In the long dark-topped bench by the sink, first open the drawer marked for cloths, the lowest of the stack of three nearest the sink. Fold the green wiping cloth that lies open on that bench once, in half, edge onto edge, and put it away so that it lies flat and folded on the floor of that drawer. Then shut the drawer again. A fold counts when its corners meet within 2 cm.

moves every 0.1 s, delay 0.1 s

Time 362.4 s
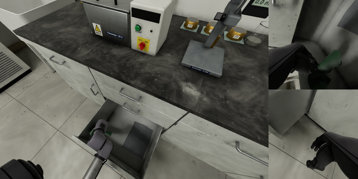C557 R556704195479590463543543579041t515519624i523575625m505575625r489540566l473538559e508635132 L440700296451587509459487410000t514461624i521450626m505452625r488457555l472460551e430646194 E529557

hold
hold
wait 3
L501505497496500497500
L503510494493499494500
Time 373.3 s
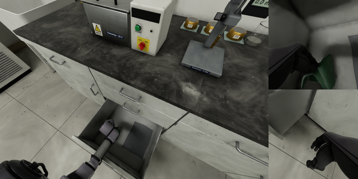C557 R556704195479590463543543579041t515519624i523575625m505575625r489540566l473538559e508635132 L455738304505596473519472406000t515460624i521450626m505453625r488457555l472460551e432655222 E529557

L495463492499509500500
L495463490498510500500
L495471491499511499500
L497482492499513499500
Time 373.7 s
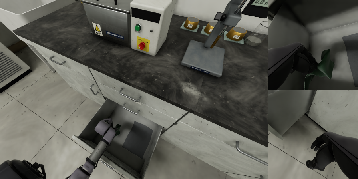C557 R556704195479590463543543579041t515519624i523575625m505575625r489540566l473538559e508635132 L453723300502596471506471405000t515460624i521450626m505453625r488457555l472460551e427654216 E529557

L497491493499515500500
L498497493499515500500
L498499493500515500500
L498500492500515500500
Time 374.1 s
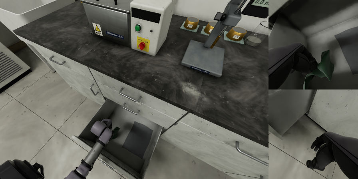C557 R556704195479590463543543579041t515519624i523575625m505575625r489540566l473538559e508635132 L451720297496595470486470406000t514460624i521450626m505452625r488457555l472460551e423652213 E529557

L497500492500515500500
L497500493500515499500
L498500493500515499500
L498500492500515500500
